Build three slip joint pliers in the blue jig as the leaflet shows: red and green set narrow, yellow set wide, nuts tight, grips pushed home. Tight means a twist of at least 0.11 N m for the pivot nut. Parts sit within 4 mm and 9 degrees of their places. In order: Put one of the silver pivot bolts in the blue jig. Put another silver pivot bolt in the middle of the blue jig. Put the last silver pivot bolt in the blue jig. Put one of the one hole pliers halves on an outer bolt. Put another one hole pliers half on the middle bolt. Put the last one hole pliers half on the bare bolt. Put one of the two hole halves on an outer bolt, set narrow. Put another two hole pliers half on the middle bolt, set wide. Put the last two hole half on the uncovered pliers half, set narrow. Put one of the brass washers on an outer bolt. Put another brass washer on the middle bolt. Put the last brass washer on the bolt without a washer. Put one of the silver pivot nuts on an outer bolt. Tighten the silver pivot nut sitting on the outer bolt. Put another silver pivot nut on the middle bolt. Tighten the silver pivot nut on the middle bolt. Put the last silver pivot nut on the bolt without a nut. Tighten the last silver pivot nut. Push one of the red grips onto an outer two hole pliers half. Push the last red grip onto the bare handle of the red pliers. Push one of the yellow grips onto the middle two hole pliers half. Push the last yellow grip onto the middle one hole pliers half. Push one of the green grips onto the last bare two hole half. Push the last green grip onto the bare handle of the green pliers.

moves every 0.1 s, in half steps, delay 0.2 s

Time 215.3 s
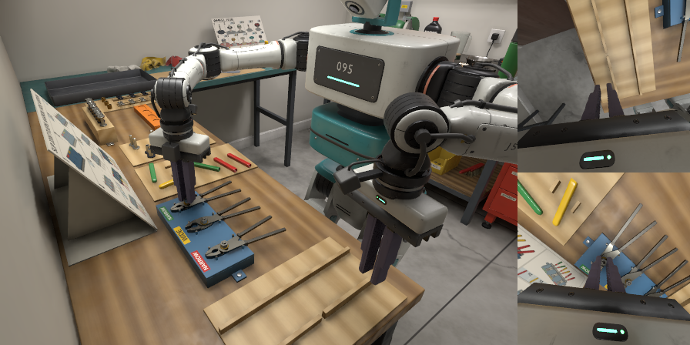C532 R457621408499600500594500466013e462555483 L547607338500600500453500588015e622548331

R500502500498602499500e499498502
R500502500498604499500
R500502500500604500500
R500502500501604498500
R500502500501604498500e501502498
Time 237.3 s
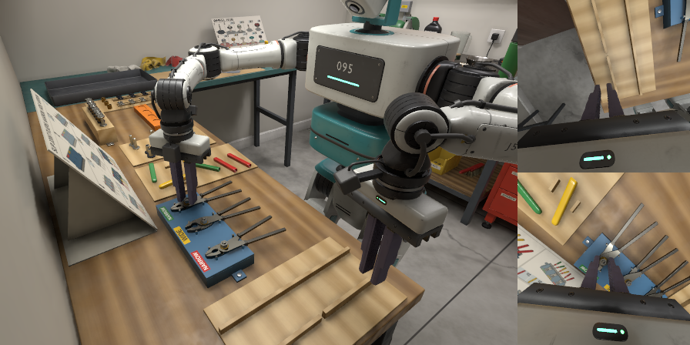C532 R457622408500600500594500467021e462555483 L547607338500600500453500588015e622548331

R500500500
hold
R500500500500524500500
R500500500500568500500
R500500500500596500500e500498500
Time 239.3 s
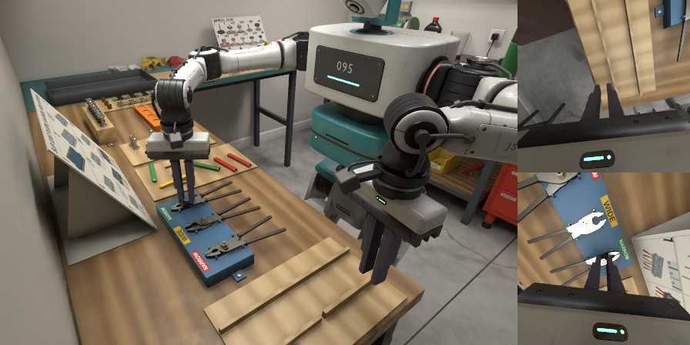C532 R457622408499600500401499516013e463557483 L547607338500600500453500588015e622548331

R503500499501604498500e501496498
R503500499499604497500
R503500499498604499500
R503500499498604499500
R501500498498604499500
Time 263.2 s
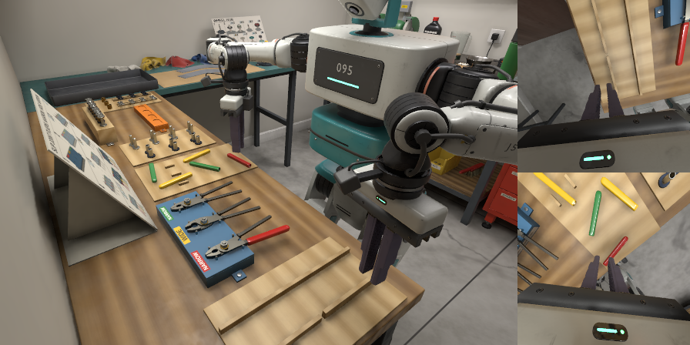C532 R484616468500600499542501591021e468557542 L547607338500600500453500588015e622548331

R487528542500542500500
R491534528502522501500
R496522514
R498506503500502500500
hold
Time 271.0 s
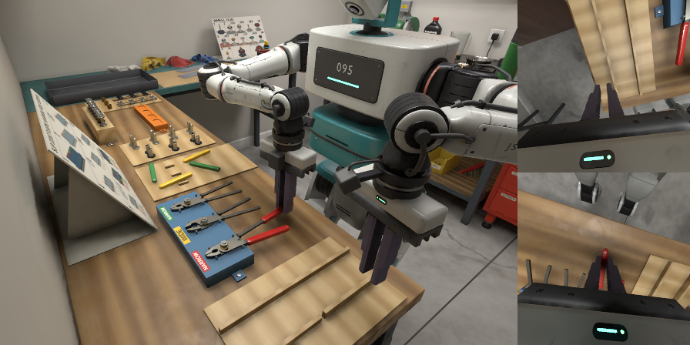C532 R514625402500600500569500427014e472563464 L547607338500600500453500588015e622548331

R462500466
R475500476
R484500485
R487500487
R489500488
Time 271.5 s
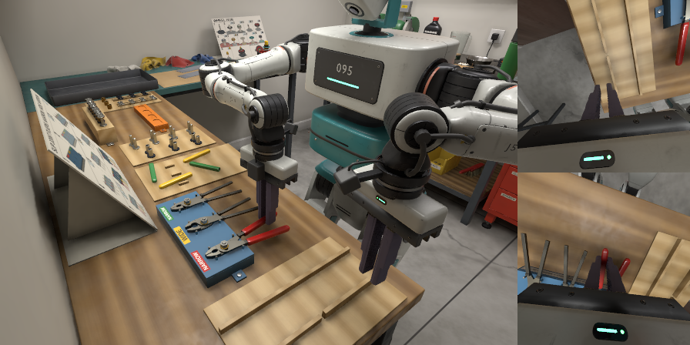C532 R505625393500600500569500427014e473561461 L547607338500600500453500588015e622548331

R493500493
R493500496499500502500
R497500498
R500500500
hold
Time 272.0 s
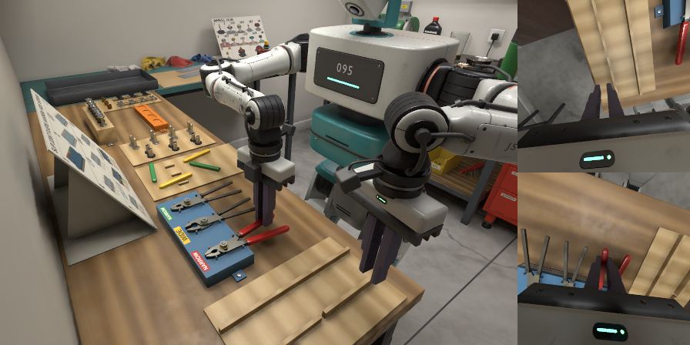C532 R504625392500600500569500427014e474561461 L547607338500600500453500588015e622548331

hold
R500500500500500500515
R500500500500500500507
hold
hold
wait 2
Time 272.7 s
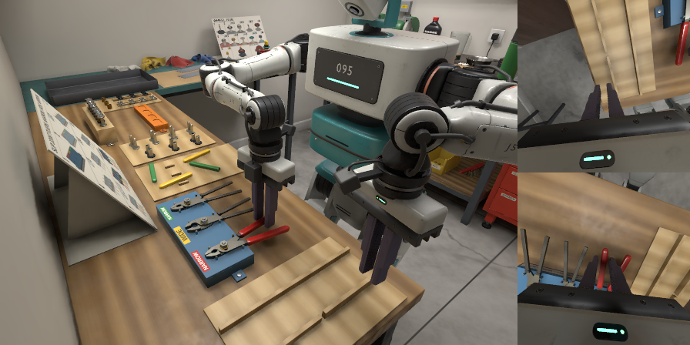C532 R504625392500600500569500427029e473561461 L547607338500600500453500588015e622548331

hold
hold
R498472503
R493446510500506500500
R474454536500526500500
R457476563500546500500
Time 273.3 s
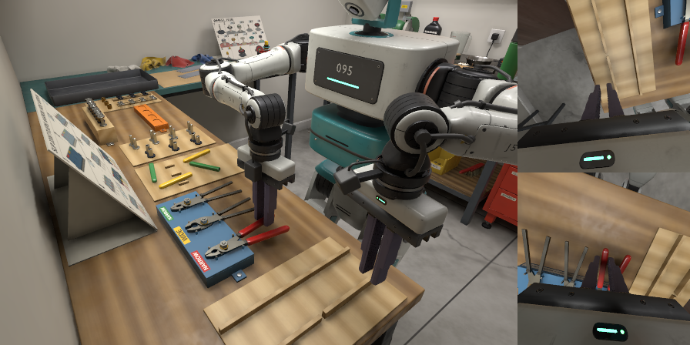C532 R504621393500600500568500427021e473558462 L547607338500600500453500588015e622548331

R451488571500560500500
R454496568501570498500
R456500564501574498500e472502572
R455502566503572499500e478496567
R455500566503572499500
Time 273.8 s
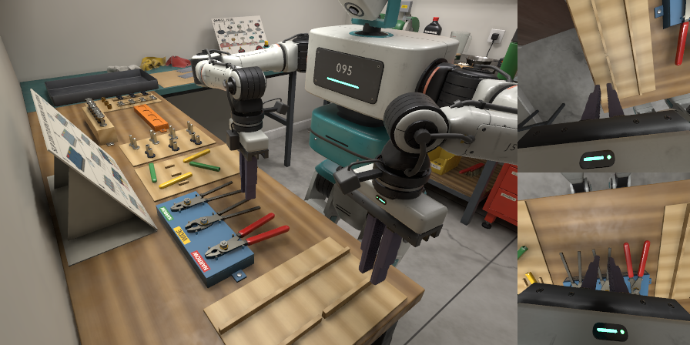C532 R492616410500600499522499402021e463558481 L547607338500600500453500588015e622548331

R456500564502574501500
R456500564502574501500
R454500563501574498500
R455500566501574498500
R455500566503572499500
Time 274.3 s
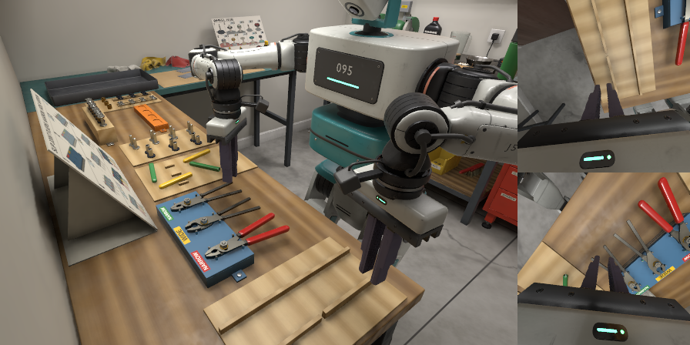C532 R480615428500600500453499412021e459559502 L547607338500600500453500588015e622548331

R456500564502572501500
R456500564500574500500e509492575
R455502566501574498500
R456500564503572499500
R454500563502572501500
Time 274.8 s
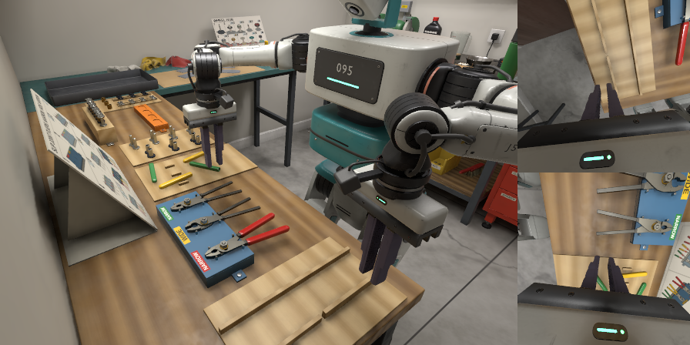C532 R467615446500600499406500465021e461558523 L547607338500600500453500588015e622548331

R454500563500574500500
R455500566500574500500
R455504566502572501500
R454512563502566501500
R457518558500556500500
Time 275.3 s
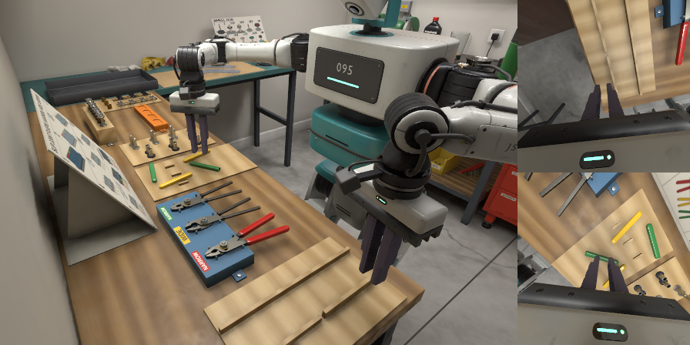C532 R454616464500600500406500535021e467557540 L547607338500600500453500588015e622548331

R469528544500538500500
R481536529500518500500
R491524513502506501500
hold
hold
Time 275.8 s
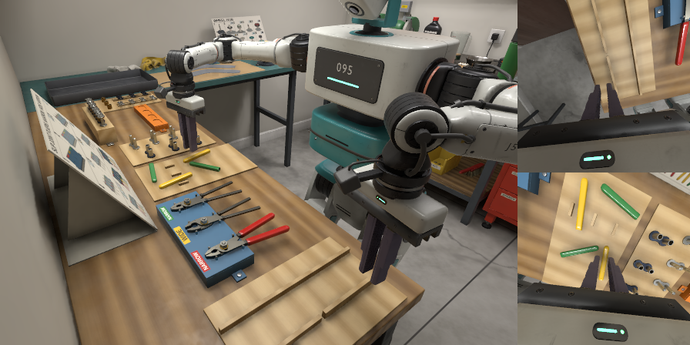C532 R446623477501600500426501567021e472558547 L547607338500600500453500588015e622548331

hold
R501516498
R502532497500498500500
R501536498
R498530499
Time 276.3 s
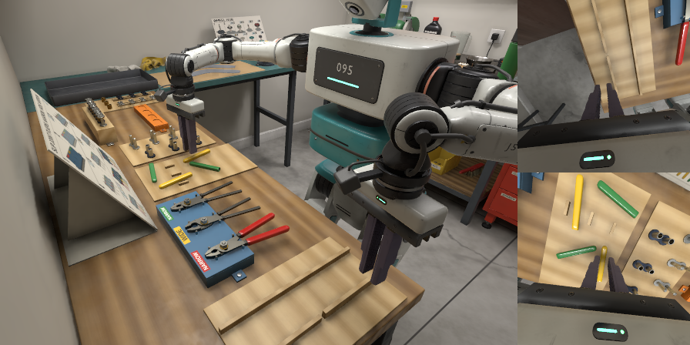C532 R446625476500600500426500567021e472559547 L547607338500600500453500588015e622548331

R500518500
R500506500
hold
hold
R500500500498500499479
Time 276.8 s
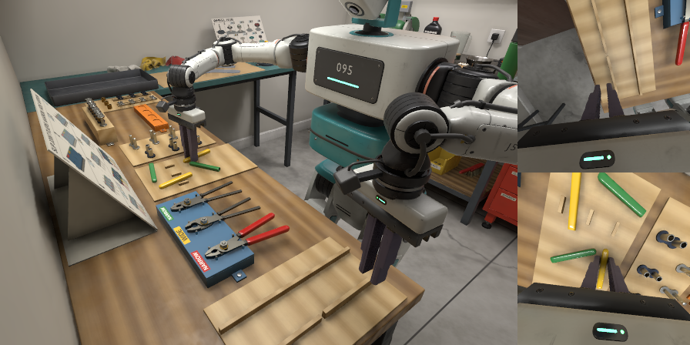C532 R446631476500600500425500566021e472560547 L547607338500600500453500588015e622548331

hold
R500500500500500500500
hold
hold
hold
hold
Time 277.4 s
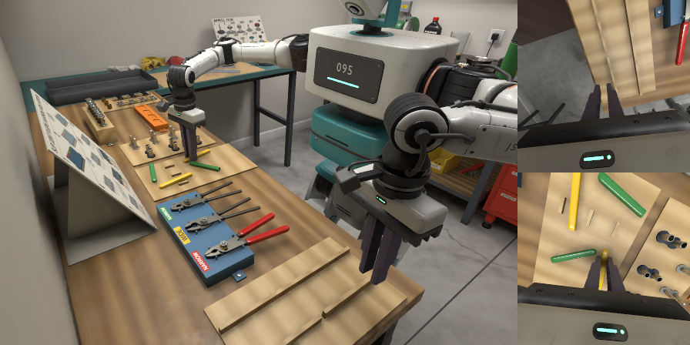C532 R446631476500600500425500566014e472560547 L547607338500600500453500588015e622548331

hold
R500472500e499484502
R505446496500498500500
R525440480500490500500
R546448466501476498500
R554466457501456498500
R558484454500438500500
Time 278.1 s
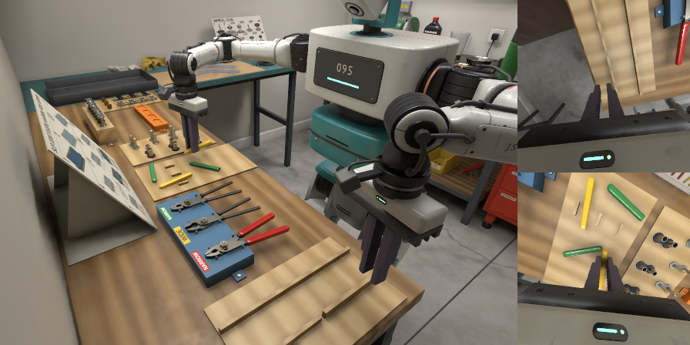C532 R451619472500600500419500559014e470557545 L547607338500600500453500588015e622548331

R557496456500430500500
R555498455500430500500
R554500457501430498500
R554500457501430498500
R557502456498432499500e484502451
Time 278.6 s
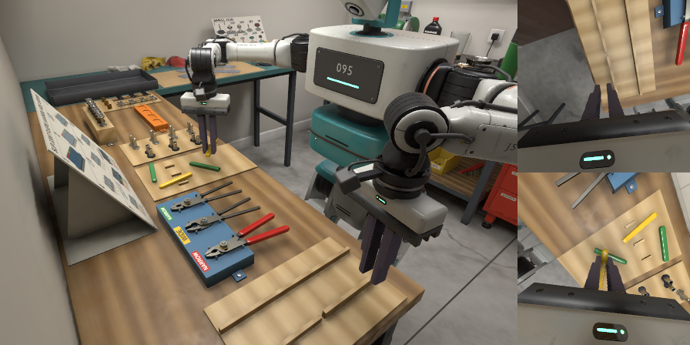C532 R469616458500600501400500491014e465558534 L547607338500600500453500588015e622548331

R556500458498432499500e485498450
R554500457498430499500e487502444
R554500457500430500500e487502439
R554500457500430500500
R554500457498430499500
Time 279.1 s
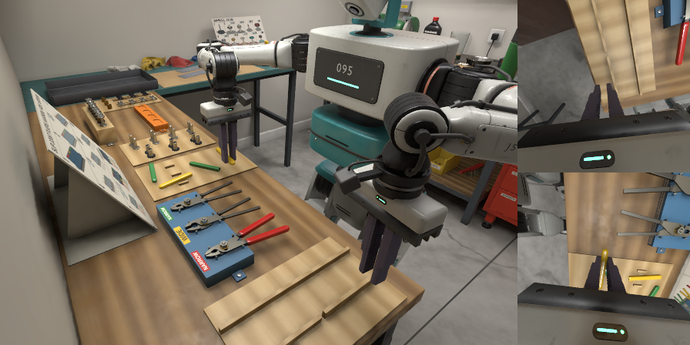C532 R483617447500600501423500436014e460559518 L547607338500600500453500588015e622548331

R554500457498432499500
R554500457500432500500
R554500457500430500500
R556500458498430499500
R556500458498430499500
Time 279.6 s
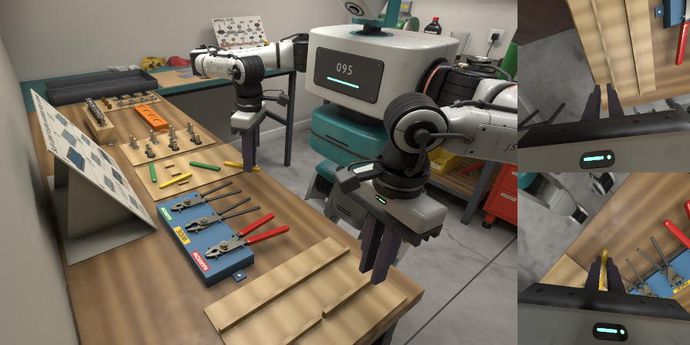C532 R498617435500600501481501402014e460560498 L547607338500600500453500588015e622548331

R555500455500432500500
R558502452500436500500e517492425
R562506449498444499500
R557516453498466499500
R544526457498486499500
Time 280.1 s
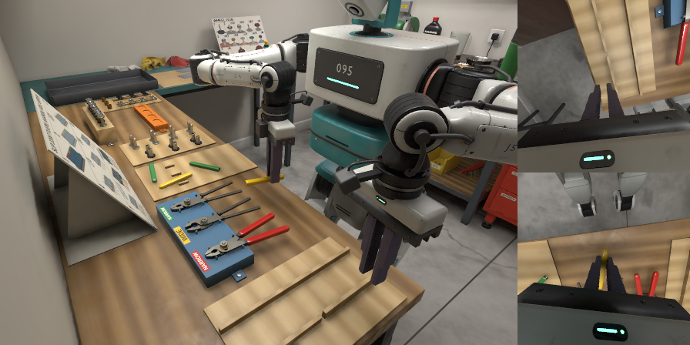C532 R514617422499600501542501409014e464559477 L548607338500600500453500588015e622549331

R522534474
R503534488
R497522498
hold
R498500499
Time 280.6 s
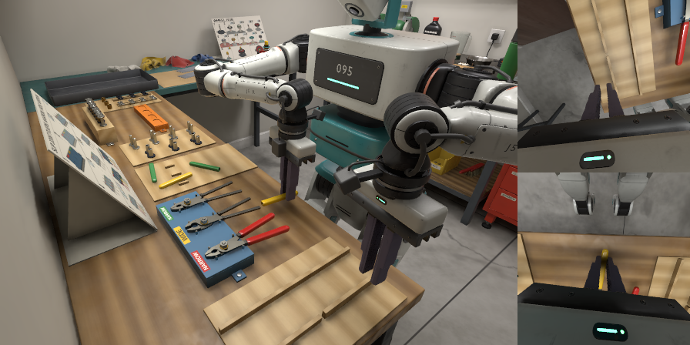C532 R520625416500600500548500412014e468563470 L547607338500600500453500588015e622549331

hold
hold
R502500494500504500500
R500500488500506500500
R496500488500504500500
R492500490500504500500
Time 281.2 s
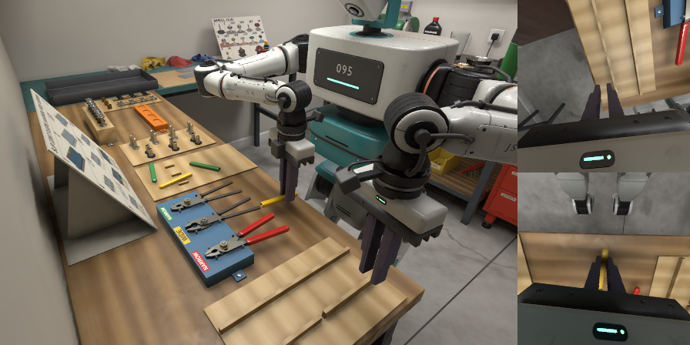C532 R520625415500600500546500411014e469564469 L547607338500600500453500588015e622549331

R491500492
R490500493
hold
hold
hold
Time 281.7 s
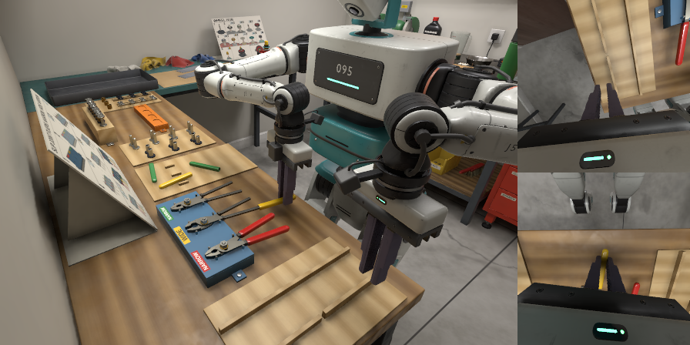C532 R518625413500600500544500410014e469563469 L547607338500600500453500588015e622549331

R478498490
R455498481500498500500
R443500475500496500500
R436500473
R443500475499498502500
